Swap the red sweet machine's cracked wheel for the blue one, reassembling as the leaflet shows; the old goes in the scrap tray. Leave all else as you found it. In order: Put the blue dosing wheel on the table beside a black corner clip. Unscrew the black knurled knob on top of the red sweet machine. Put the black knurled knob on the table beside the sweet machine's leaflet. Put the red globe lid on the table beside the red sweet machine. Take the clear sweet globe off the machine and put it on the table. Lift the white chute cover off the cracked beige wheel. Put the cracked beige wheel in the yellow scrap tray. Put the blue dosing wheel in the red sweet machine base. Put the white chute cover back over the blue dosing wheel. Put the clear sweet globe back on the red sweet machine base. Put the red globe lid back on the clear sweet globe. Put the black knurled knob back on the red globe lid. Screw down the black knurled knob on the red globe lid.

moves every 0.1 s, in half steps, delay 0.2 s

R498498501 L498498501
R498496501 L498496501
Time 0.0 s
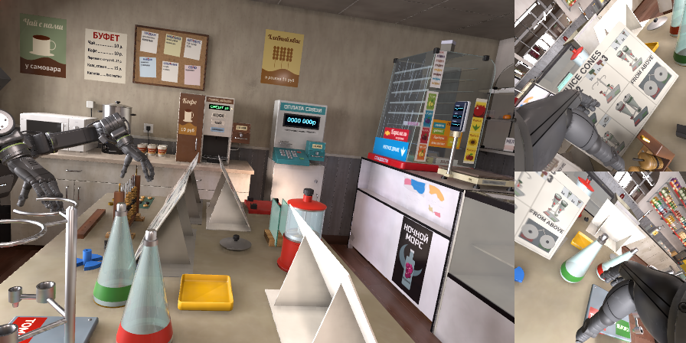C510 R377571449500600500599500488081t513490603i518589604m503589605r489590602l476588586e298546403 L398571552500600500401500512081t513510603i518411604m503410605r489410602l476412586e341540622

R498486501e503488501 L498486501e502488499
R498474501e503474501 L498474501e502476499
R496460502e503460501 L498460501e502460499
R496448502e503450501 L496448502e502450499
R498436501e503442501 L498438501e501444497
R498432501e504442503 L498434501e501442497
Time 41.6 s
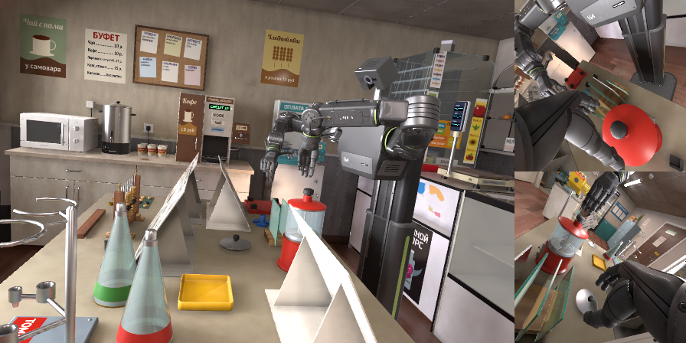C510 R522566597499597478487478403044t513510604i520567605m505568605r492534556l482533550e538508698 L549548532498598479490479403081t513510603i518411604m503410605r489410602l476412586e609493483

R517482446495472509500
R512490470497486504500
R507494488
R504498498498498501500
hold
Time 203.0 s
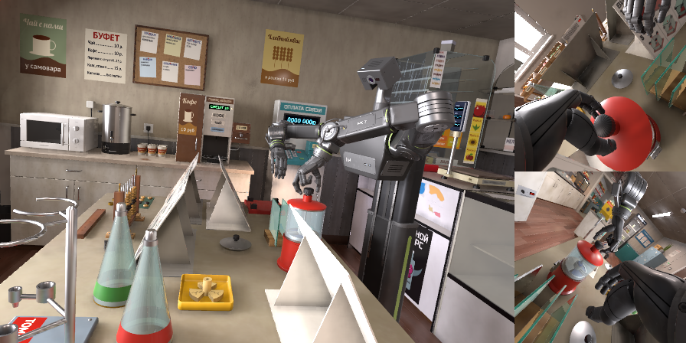C510 R529561583500598478513479403030t513518604i518561606m504560605r490561602l477562592e533522688 L549561531521598503597478514043t512489605i520433605m505433605r491466555l482467550e615489484

L505500496498368501500e434452553
L507500497497370499500e431428574
L508498498497370499500e434424586
L508496498497368499500e441428592
L508496498497370499500e448440591
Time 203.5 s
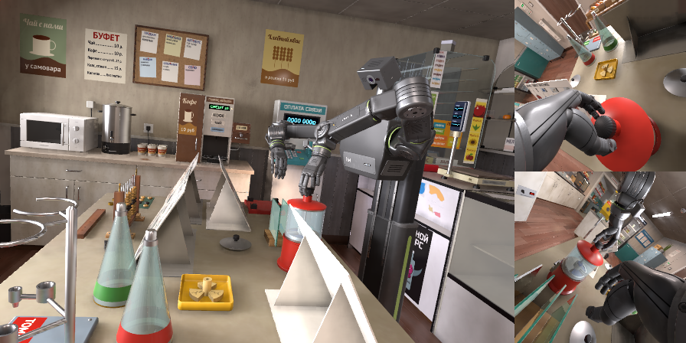C510 R529561583500598478513479403030t513518604i518561606m504560605r490561602l477562592e533522688 L549562530506598520532479592043t512489605i520433605m505433605r491466555l482467550e603478495

L508498498499380498500e456458576
L506498499499400498500e466468564
L504498500499434498500
L504498500
hold
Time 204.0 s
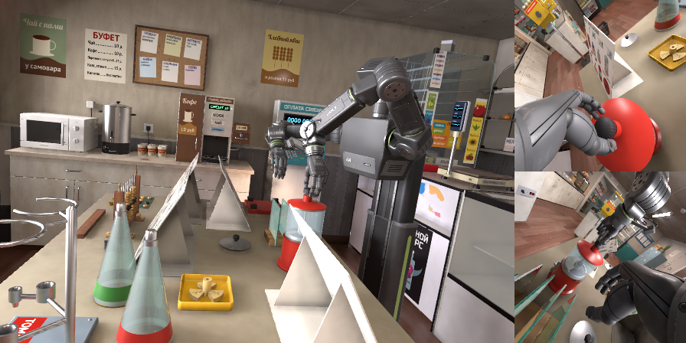C510 R529561583500598478513479403030t513518604i518561606m504560605r490561602l477562592e533522688 L550562530492598519463479590043t512489605i520433605m505433605r491466555l482467550e595468510

hold
hold
Lt500497500i500503500m500502500
Lt500491500i500508500m500508500
Lt500488500i500512500m500511500
Lt500501500i500512500m500511500
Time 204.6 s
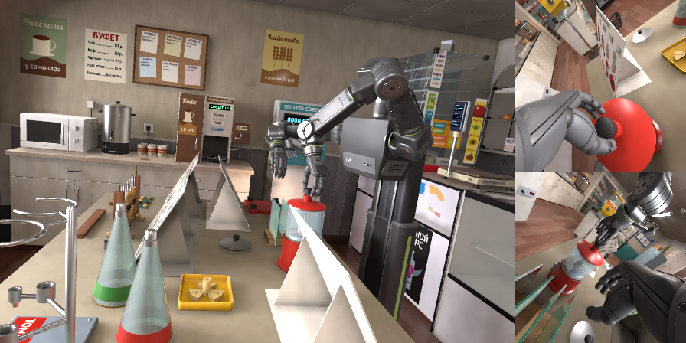C510 R529561583500598478513479403030t513518604i518561606m504560605r490561602l477562592e533522688 L550561530491598519459479589038t512486605i520436605m505435605r491466555l482467550e594468511

Li500511500m500511500
L504500498501504502500t501492498i499501499m500500499
L502500499501518502500t501482496i498501498m500500498r500500498l500499498
L499498503500540500500t502475494i498503498m500502497l501500498e506494499
L498498501500572500500t501478495r500500498l501500498
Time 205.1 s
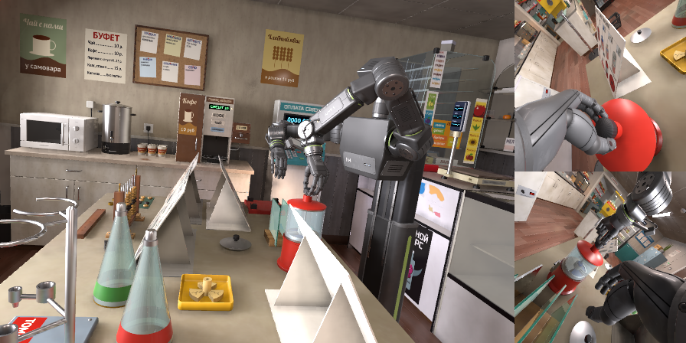C510 R529561583500598478513479403030t513518604i518561606m504560605r490561602l477562592e534522688 L550561530492598519462479590029t513486604i520444605m505444604r491466555l482467549e595468511

L499498498500602500500i499508498m500506498r500500498l501500498
L498500496500622500500t500483496m500507498r500500498e538516445
L499500498500630500500r500500498l500500498e549540420
L498500501500630500500t499482496r500500498l500500498e556564403
L498500501501630502500e562586398
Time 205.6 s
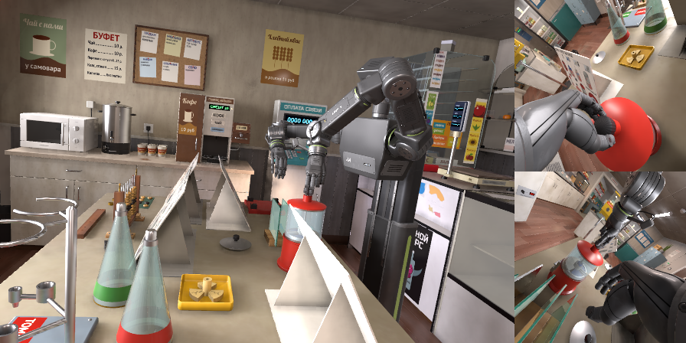C510 R529561583500598478513478403030t513518604i518561606m504560605r490561602l477562592e533522688 L549561531507598519532479592027t514482604i519442605m505443604r492466551l482467546e601470503

L499500503501630502500r500499498l500499498e565598403
L501500502501630502500e567598416
L502500504501630502500
L504500503501630502500r500499498l500499499
L504500505501630502500
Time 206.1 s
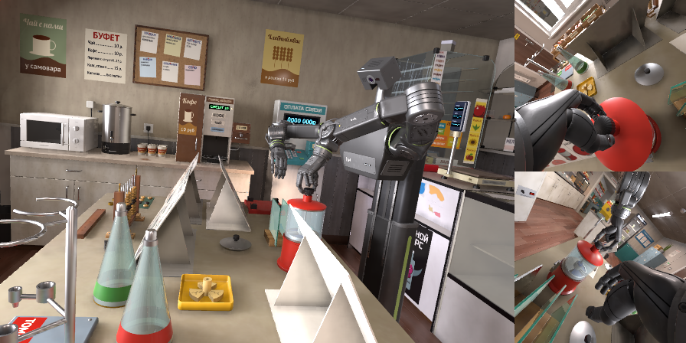C510 R529561583500598478513479403030t513518604i518561606m504560605r490561602l477562592e534522688 L549562531521598505595479524027t513482605i520442605m505442604r492466549l482466544e614488485

L504500503501630502500
L506500504500632500500
L506500504502632499500t498483496m500508498r500499499
L508500503502630499500e476532500
L507500501502630499500
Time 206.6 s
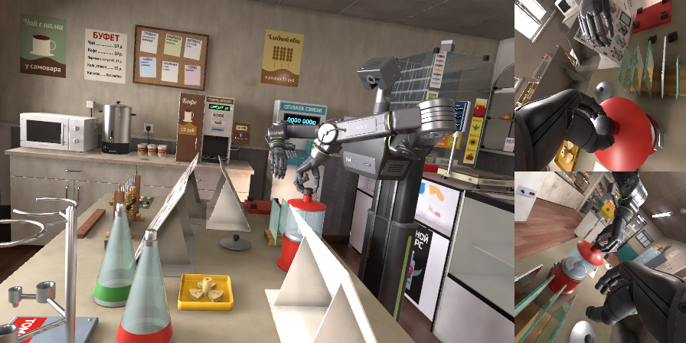C510 R529561583500598478513479403030t513518604i518561606m504560605r490561602l477562592e533522688 L549561531516598484572478434027t513481605i520441605m505442605r492465547l482465543e618495481

L507500501502632499500e453522513
L509500500502630499500e445516519
L509500500502618499500e447504523
L506500499501600497500e452490525
L506500499499564498500
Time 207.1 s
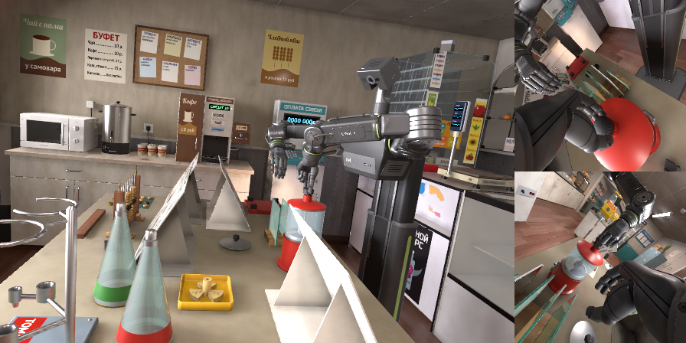C510 R529561583500598478513479403030t513518604i518561606m504560605r490561602l477562592e533522688 L550562531495598480479479405027t511482605i519442605m505441605r492464547l482465543e609499483

L504500500499532498500
hold
L503500501500502500500
hold
Lt501487497i500506499m500506498
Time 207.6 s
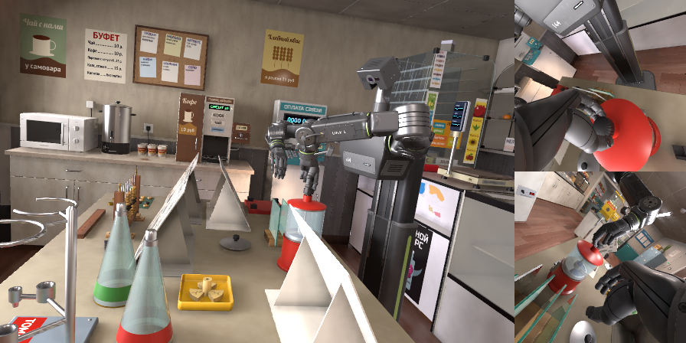C510 R529561583500598478513479403030t513518604i518561606m504560605r490561602l477562592e534522688 L550562531491598481459479411027t511482605i519443605m505442605r492464547l482465543e605498485

Lt500495499i500502499m500502499
L503500501500496500500t500501500i500499500m500499500
L503498501500484500500t500501500i500498500m500498500
L503498501500464500500t500501500i500498500m500498500e512490497
L500498500498430501500t500501500i500497500m500497500
L498500501498400501500t501505499i500494500m500495500r500501501l500500501
L496498500501380502500t501505500i500493501m500494501l501502502e548480484
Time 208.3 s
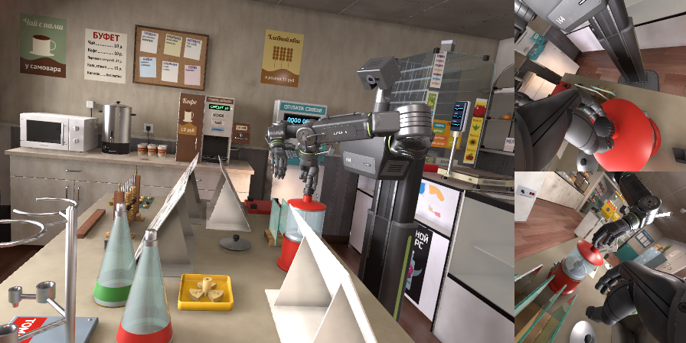C510 R529561583500598478513479403030t513518604i518561606m504560605r490561602l477562592e533522688 L550562531496598479478479405033t511485605i520440605m505439605r492464547l482465543e607497484

L496498500501372502500t501503500r500500504l500502504
L497498499501370502500t501501500m501497500r500501503l500501503e540474492
L497498499501370502500i500499500r500501506e533488491
L497498499501370502500l501500501
L499498498502370504500r500501504l501500501e510498498
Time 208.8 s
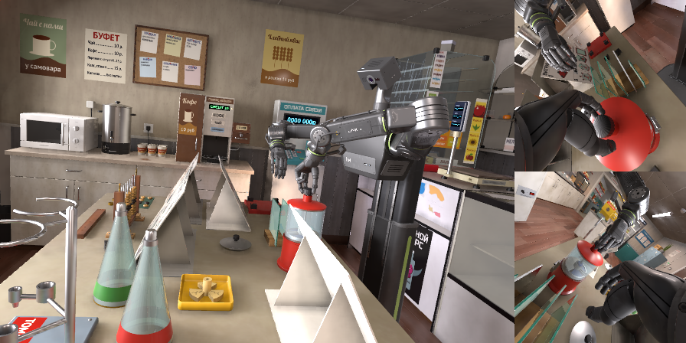C510 R529561583500598478513479403030t513518604i518561606m504560605r490561602l477562592e533522688 L549562531513597482557478421043t512489604i520433606m505433605r492465550l482467547e617492482

L498498496502370504500r500500502l500500501
L498498496501368502500l500500501
L500498496501368502500l500500501
L501498497499368503500l500500501e451478527
L503498496498368501500l500500501e441466539
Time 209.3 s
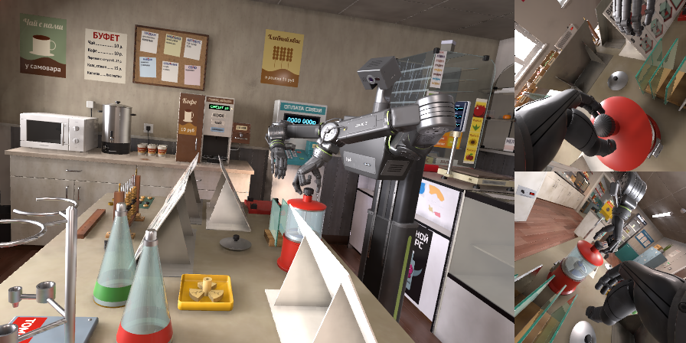C510 R529561583500598478513479403030t513518604i518561606m504560605r490561602l477562592e533522688 L549562531522598501598478505044t512489604i520433606m506432605r492466555l482467548e616490483

L505498496498368501500l500500501e434442557
L505498497498368501500l500500501e432424576
L507500497497370499500e433420589
L507498497497370499500e439424597
L509496496497370499500e448444586
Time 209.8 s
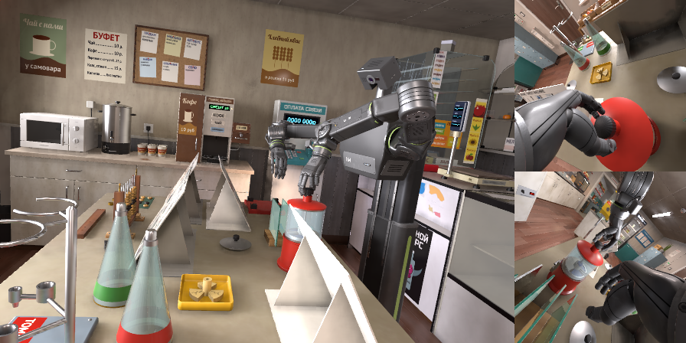C510 R529561583500598479513479403030t513518604i518561606m504560605r490561602l477562592e533522688 L549562530510598519549479584044t512489604i520433606m506432605r492466555l482467549e603478495

L508496498499380498500e457460573
L509498500499398498500e465474558
L505498502499434498500e478486537
hold
hold
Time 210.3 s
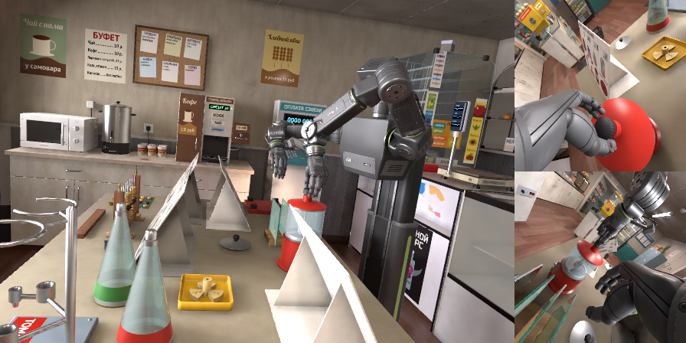C510 R529561583500598478513479403030t513518604i518561606m504560605r490561602l477562592e533522688 L550562530492598520466479592044t512489604i520433606m506432605r492466555l482467550e595469510

hold
hold
Lt501494500i500506499m500505500
Lt501489500i500512499m500511500
Lt500488500i500512500m500512500
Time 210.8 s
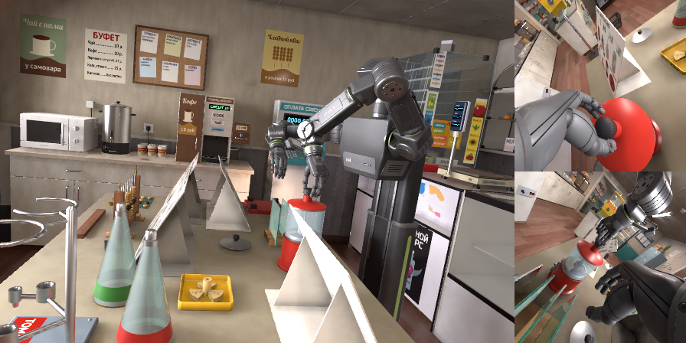C510 R529561583500598478513479403030t513518604i518561606m504560605r490561602l477562592e533522688 L550562530491598519459479589042t512488604i520434605m506433605r492466555l482467550e594469510

Lt500501500i500511500m500512500
Lt500497499i499500500m499500500
L504500498500504500500t501489497i499502498m499502498r500500498l501500499
L502500499500518500500t502480496i499504498m500503497l501500498
L502500499500540500500t502479495i499506498m500505497r500500497
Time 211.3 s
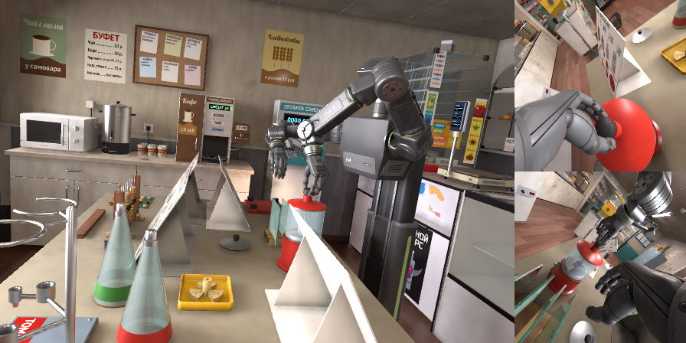C510 R529561583500598478513479403030t513518604i518561606m504560605r490561602l477562592e534522688 L550562530491598519459479589030t512486604i520443605m505443605r492466555l482467549e594469510

L501498497500572500500i499508498m500506498l500500498
L498498496501602502500m500507498r500500498l500500498e528494476
L498500496500622500500t500482496i499509498r500500498e539508455
L497500499500630500500r500500498l501499498e548534429
L498500501500630500500t499481495i499508498r500500498e556564407
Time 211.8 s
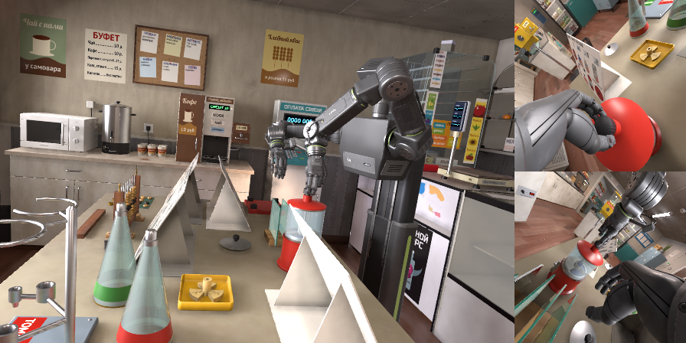C510 R529561583500598478513478403030t513518604i518561606m504560605r490561602l477562592e533522688 L549562530505598520523479595028t514483604i520443605m505443604r492466551l482467546e599469506

L499498503501630502500e562580402
L499498503501630502500r500500498l500500498e566596405
L502500504501632502500
L502500504501632502500
L503500505501632502500t498482496i499509498r499499499l500499499e550558457
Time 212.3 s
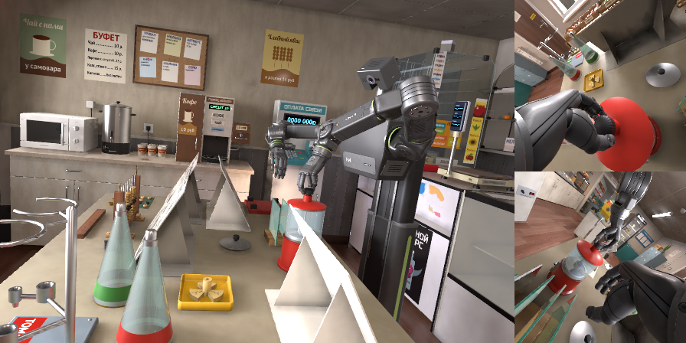C510 R529561583500598478513479403030t513518604i518561606m504560605r490561602l477562592e533522688 L549562531520598509588479543027t514482604i520442605m505443605r492466549l483466544e611484487

L503500505501630502500
L504500505501630502500
L506500504501630502500
L506500504502632499500t500483496r500499499
L508500503502632499500
